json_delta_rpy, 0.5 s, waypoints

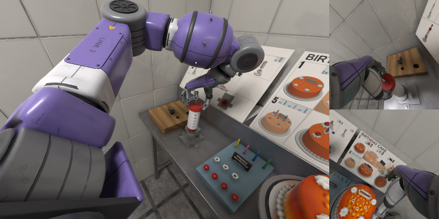R 477 -86 385, 0 0 -100, 100 0 0, 96, tips 15 -12 123, 21 106 124, 4 106 125, -13 107 122. L 464 353 196, -1 0 -100, 40 -92 0, 45, tips 15 -15 124, 24 -75 125, 6 -74 125, -10 -44 56. Base. Head 58 35. Camera 152 74 458, 43 69 -58, 85 -53 0

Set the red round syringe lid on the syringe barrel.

{"right": {"position": {"x": 0.0, "y": 0.3, "z": 0.1}}, "left": {"position": {"x": 1.7, "y": 1.8, "z": -1.1}, "rotation": {"roll": -0.5, "pitch": -0.3, "yaw": -45.9}, "grip": 0.32, "thumb": {"thumb_x": 0.0, "thumb_y": -21.1, "thumb_z": -4.0}, "index": {"index_x": -1.0, "index_y": 10.5, "index_z": -1.5}, "middle": {"middle_x": 0.0, "middle_y": 9.5, "middle_z": -2.5}, "ring": {"ring_x": 0.0, "ring_y": 0.6, "ring_z": 0.2}}, "base": {"forward": 0.0, "left": 0.1, "turn_left": 0.0}}
